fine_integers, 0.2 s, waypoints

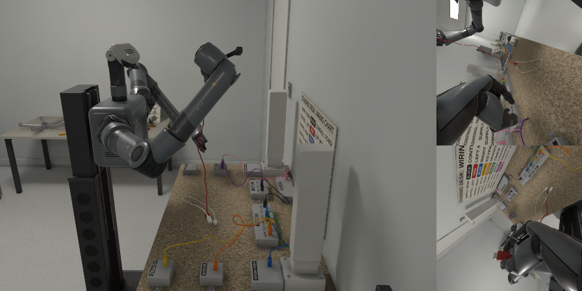R 457 -178 660, -7 97 25, 10 25 -96, 7, tips 17 28 124, 25 59 125, 6 45 64, -14 43 56. L 372 320 179, 55 -11 -83, -3 99 -15, 10, tips 17 -28 124, 25 -65 125, 6 -44 75, -13 -40 66. Base. Camera 497 -1399 808, -3 94 -34, 100 3 0
45717,-17839,65979,-13157,-1318,-393,701,1689,2846,12365,2456,5896,12511,560,4498,6355,-1353,4251,5627,37178,31983,17857,-911,25519,-1870,953,1652,-2839,12360,2511,-6476,12511,560,-4408,7481,-1311,-4024,6630,0,0,0

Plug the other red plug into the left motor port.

39719,-18003,63979,-13150,-1359,-331,0,1954,4566,11908,2306,4293,11859,560,4503,6352,-1340,4237,5644,37178,32012,17886,-911,25514,-1867,965,1676,-2872,12292,2505,-6512,12519,560,-4400,7420,-1333,-4036,6569,8,-1,-8
